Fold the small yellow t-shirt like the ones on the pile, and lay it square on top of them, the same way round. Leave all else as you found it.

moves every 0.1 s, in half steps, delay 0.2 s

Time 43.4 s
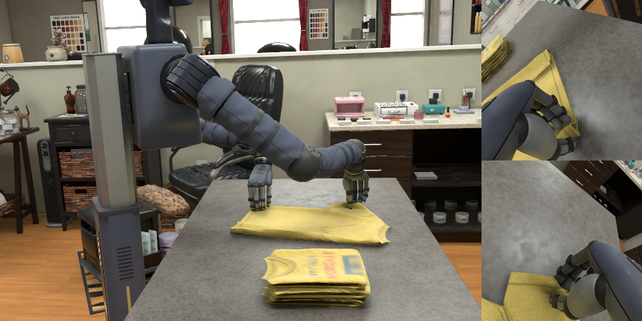C513 R584632646500600500527500596010t514532625i521557625m504557625r487553622l472558609e535575558 L508632649499600496527504596016t515476626i521444626m504445626r488444622l472443609e456579720

Rt500507500i500494500m500495500l500495500 Lt500491499i500506498m500506499r500506500l500505500
Rt500508499i500494499m500495500l500495500 Lt500492499
Rt500504499i500494498m500494500 Lt500491499
Rt501509498i500496499m500498499 Lt501492498i500502499
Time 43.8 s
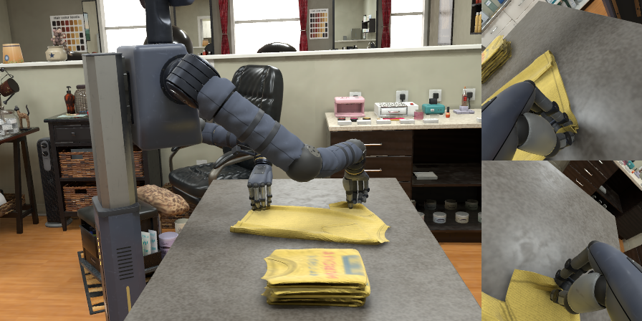C513 R584632646500600500527500596001t514536626i521553626m504552626r487547622l472551609e535575558 L508632648499600496527505596001t515468625i521452625m504452626r488451622l472450609e456579720

Rt501514496i499494498m500498498 Lt501487496i500505498m501504498
R501508498t502518495i499492497m501497498 Lt501484495i499507497m501505498
hold
hold
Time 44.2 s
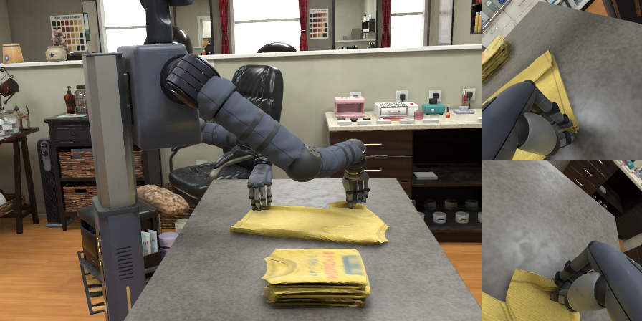C513 R584632646500600500527500596000t514537626i521552626m504551626r487546622l472549609e535575558 L508632648499600495527505596000t515467625i521453625m504452626r488453622l472451609e456579720

Rt502522492i498488495m500494497 L499508502t502478493i499509496m501506497
R500504500502500501500t503528489i498485494m500493496 L502504501t503472489i499512494m501507496
R498492499503500499500t503528488 L500498500503500499500t503471489
R499480497506500499500t503528488 L501492498506500499500
R499470494506500499500 L499488497508500498500m500507496
R497466491506500499500t504527489i495485494m501491496 L497486493509500497500
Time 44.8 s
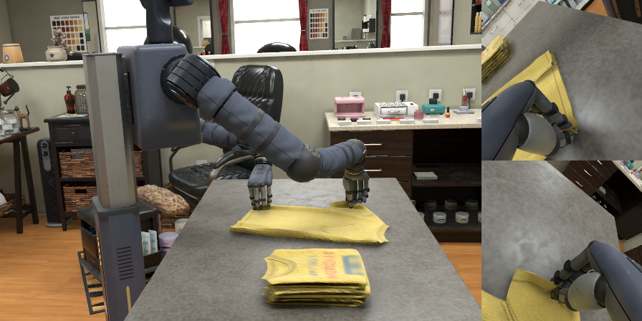C513 R584631646500600500527499596000t514539625i524552626m504551626r487546622l472549609e535575557 L508632649499600496527504596000t514467625i519453624m505453626r488453622l472451609e456579720

R494464487508500498500 L496484492512500496500
R493464481508502498500 L497484491512500496500
R493464478508502498500 L497484491511500498500
R493464474508500498500 L497486491512500496500
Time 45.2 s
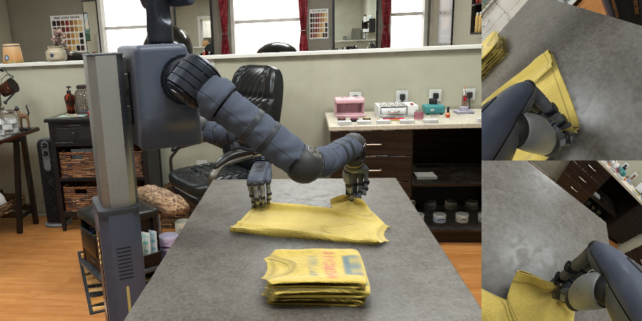C513 R584625645501600504527495596000t513540625i522552626m503552626r487546622l472549609e535575552 L508629648501600502527498596000t514467625i518453624m504453625r488453622l472451609e458578720

R490466467508500498500 L496486488514500497500
R489468462509500497500 L494486484514502497500
R486470455509500497500 L493488481514502497500
R484472451510500499500 L494488480515500495500
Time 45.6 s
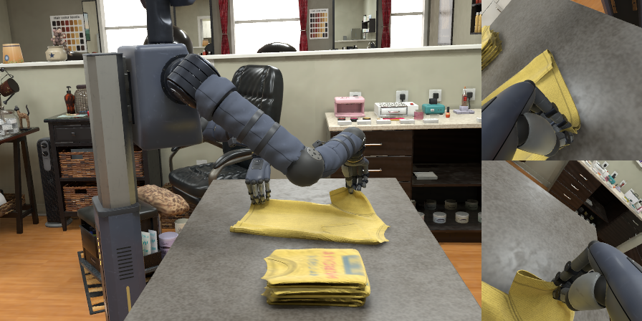C513 R582617639503599511528488595000t512540625i521552626m503552626r487546622l472549609e534574543 L507626646504599513527487595000t514467625i518453624m504453625r488453622l472451609e461577719

R484476449510500499500e481484435 L493490478515500495500
R481482445509500497500 L494492477515502495500
R480488444509500497500 L492496476515502495500
R482492443511502498500 L492496476515500495500
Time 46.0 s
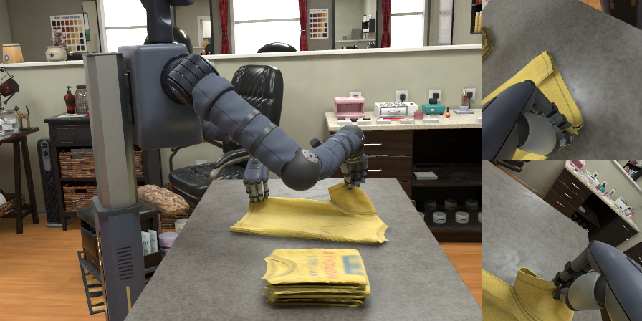C513 R579610629505598519528481594000t512540625i521552626m503552626r487546622l472549609e530572530 L506623642506597523527476593000t514467625i518453624m504453625r488453622l472451609e466577716

R483494441511502498500 L492496476515500495500
R482500440510500499500 L492498476515500495500
R482506440508500498500 L491502477515500495500
R483512441509500497500 L493504478515500495500
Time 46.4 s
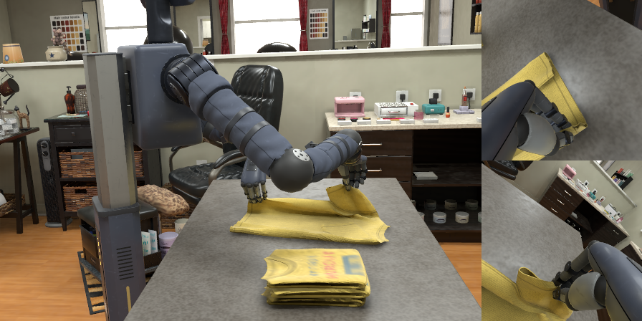C513 R575608617508596526528473592000t512540625i521552626m503552627r487546622l472549609e523568516 L504622638510594534527465590000t514467625i518453624m504453625r488453622l472451609e472578710

R483518446509500497500 L493506478515502495500
R485522450511500498500 L493508478515502495500
R488526456509500497500 L495510482513500494500
R487530461508500498500 L495510485513500494500
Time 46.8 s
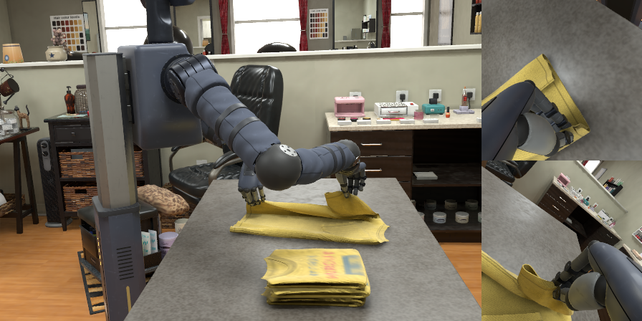C513 R571610605510594533528466590000t512540625i521552626m503552627r487546622l472549609e515564504 L503623633513589544526454585000t514467625i518453624m504453625r488453622l472451609e477579704

R489530466508502498500 L494512487512500496500
R488530471508502498500 L496510488512502496500
R491532477508500498500 L497512491512502496500
R493532481507500497500 L497512491512500496500
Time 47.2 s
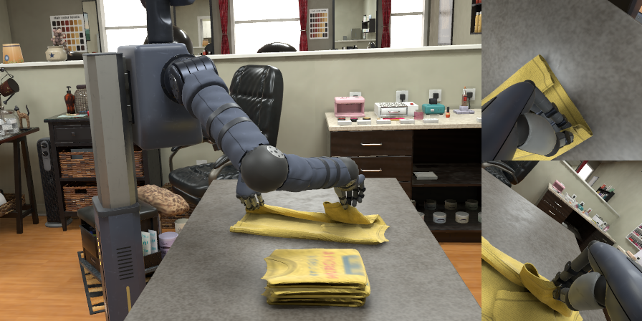C513 R569616597512591539527459587000t512540625i521552626m503552627r487546622l472549609e508563499 L502625630516584552525445580000t514467625i518453624m504453625r488453622l472451609e480580698

R496532488507500497500 L496512495511500498500
R497530491507500497500 L498512496509500497500
R497528493507500497500 L498510496509500497500
R499524494506500499500 L498510496508500498500
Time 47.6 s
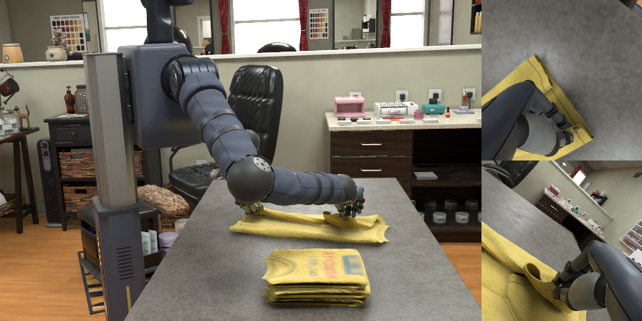C513 R567622593514589544527454584000t512540625i521552626m503552627r487546622l472549609e501569499 L501627628519578560524438575000t514467625i518453624m504453625r488453622l472451609e482580693

R499514497503500499500
L500502500501500498500
R499500502
hold
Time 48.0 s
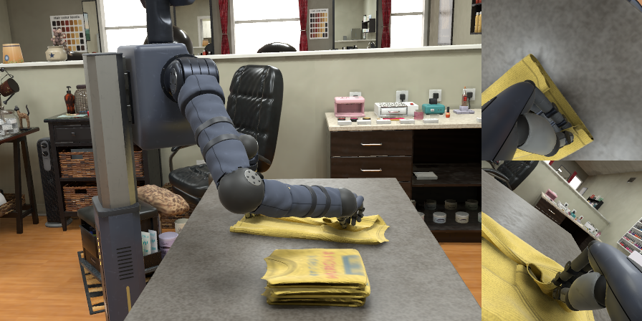C513 R567627592515587548526450583000t512540625i521552626m503552627r487546622l472549609e497575502 L501629628520574564523433571000t514467625i518453624m504453625r488453622l472451609e483581690

hold
hold
hold
R500500500
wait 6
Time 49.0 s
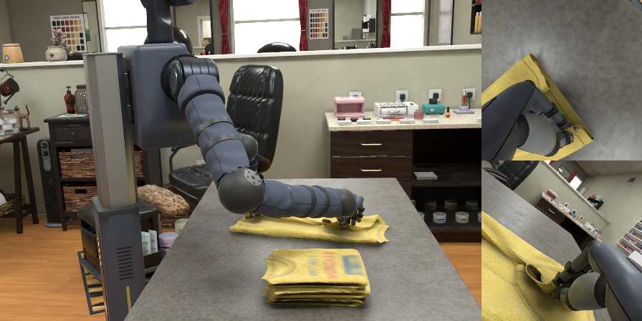C513 R567627592515587548526450583000t512540625i521552626m503552627r487546622l472549609e497575502 L501629628520574564522433571000t514467625i518453624m504453625r488453622l472451609e483581690

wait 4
R502500501 L499498494
L497498491
R504500501 L494500487
R506500502 L495500485
R506500502 L495498485
R506502502 L494498487
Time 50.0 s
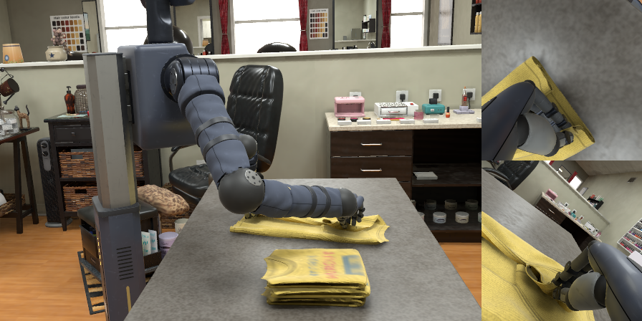C513 R568627592515587548526450583000t512540625i521552626m503552627r487546622l472549609e497575502 L501629626520574564522433571000t514467625i518453624m504453625r488453622l472451609e483581688

R504502501 L494498487
R504500501 L496498488
hold
hold
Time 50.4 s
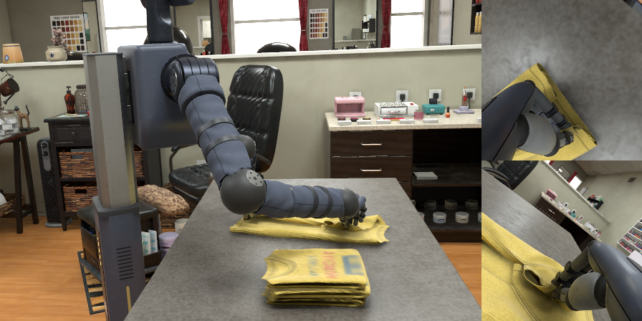C513 R569628592515587548526450583000t512540625i521552626m503552627r487546622l472549609e498576503 L499628623520574564522433571000t514467625i518453624m504453625r488453622l472451609e484582685

hold
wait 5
R500496500 L500498500
R498492499t505519493i499490496m501495497r500505500l500504500 L498494499t503478492i502508497m501502498r499496500l499497500
R499492497t504503497i500504500m501505498r500510500l499510501 L498492496t502492497i502493501m500490500r499490500l499488501
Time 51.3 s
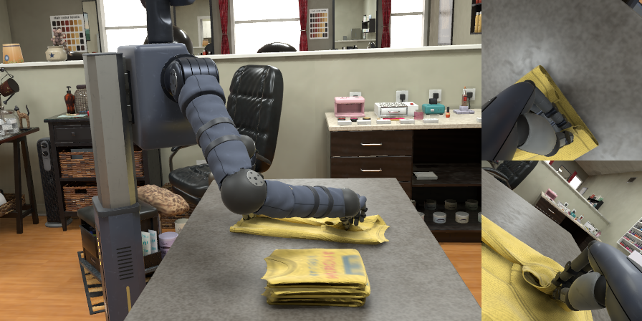C513 R569627592515587548526450583000t512540625i521552626m503552627r487546622l472549609e498576503 L499628622520574564522433571000t514467625i518453624m504453625r488453622l472451609e484582685

R497494493t503490499i500511500m501510498r499517500l500515501 L497492493t501504499i502486501m500487500r500486500l500483500
R496492488t503488499i500515500m500512499r501512500l500515500 L495492489499500502500t501507499i500482500m500484500r500485500l501486500
R493490481497500501500t502487500i500513498m500510500r501509500l501509499e502476479 L494488484496500502500t500509500i500484499r501491500
R492486476493500503500t501494501i500506499m500505501r501505500l501505499e506464473 L494484477492500502500t500504500i500492499r500495500l501497500
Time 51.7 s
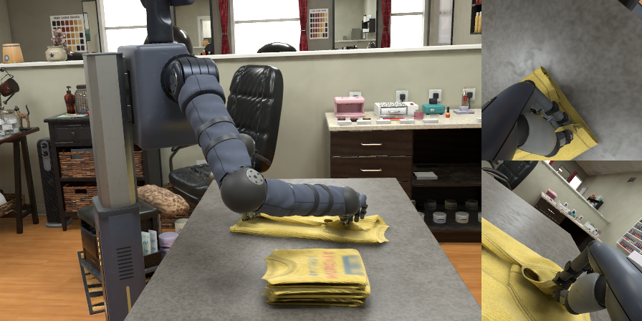C513 R569626591515587547526450583004t513538624i521555627m504557625r487557622l471559610e498575502 L499627622520574564522433571004t515465624i521447626m504444625r487443622l471440610e484582684

R493482471491500503500t500499501m500501501r500503500 L493480474488500504500i500499500m500499500
R493472471489500502500i500499500 L494472472484500506500
R493464474488500504500 L493462474480500506500e510488507
R494456477485500505500 L495454478476500508500e517478518
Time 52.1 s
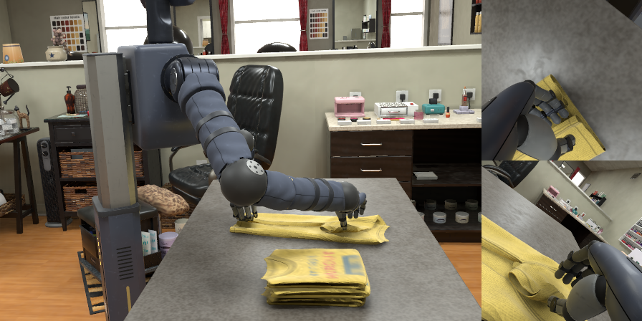C513 R567623586514589544527454585026t515526625i521567625m504567626r488566622l473568609e498568497 L498624617519578559524438575024t515473624i521433625m504434625r487433622l473432610e485582682

R495452482481500507500 L500452486473500509500e511482524
R497446486478500507500 L507452493470500509500
R499446490481500507500 L509454501472500510500
R499466494488500504500 L507472504482500505500
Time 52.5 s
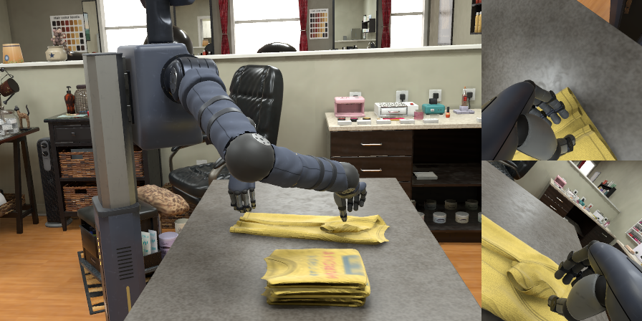C513 R566615581511594534528465589024t515527625i521566625m504566626r488567622l473569609e503553491 L497615611514588545527453584024t515473624i521434625m504434625r487433622l473432610e487579684

L503490502
hold
hold
L500502500
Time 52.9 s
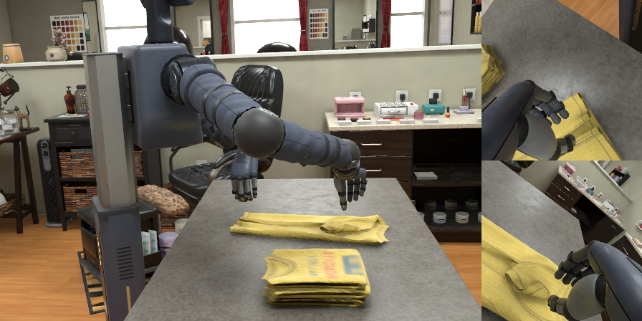C513 R566608579508597524529474592024t515527625i521566625m504566626r488567622l473569609e507543489 L498609611511594532528466590024t515473624i521434625m504434625r487433622l473432610e485579689

hold
R501498503 L497502501499500502500
L497502501
hold
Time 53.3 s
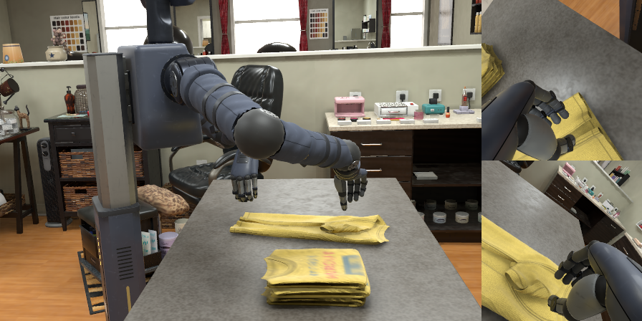C513 R566608579508597525529474592024t515527625i521566625m504566626r488567622l473569609e506543489 L498609611511594533528465589024t515473624i521434625m504434625r487433622l473432610e485579689

hold
R501508517491500503500 L501500506498496499500
R504514534482500505500 L502500511497492501500
R509516542480500506500 L505500515497490501500
